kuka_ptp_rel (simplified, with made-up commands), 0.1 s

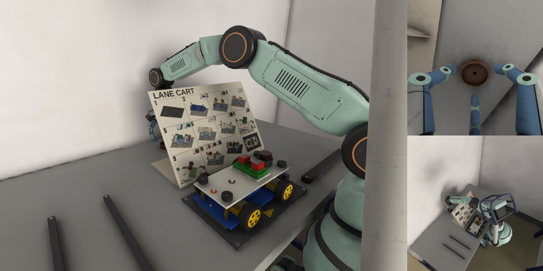R joints -11 43 58 -2 69 21, 610 121 38, -1 0 -100, 99 -16 -1, 79, tips 0 -48 146, 41 24 147, -41 24 147. Torso joints 165. Base. Camera -90 510 360, 71 -60 -37, -65 -76 0

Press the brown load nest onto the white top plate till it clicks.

PTP_REL {A1 -0.10, A2 0.24, A3 0.39, A4 -0.39, A5 -0.86, A6 0.28}
GRIP(79.8)
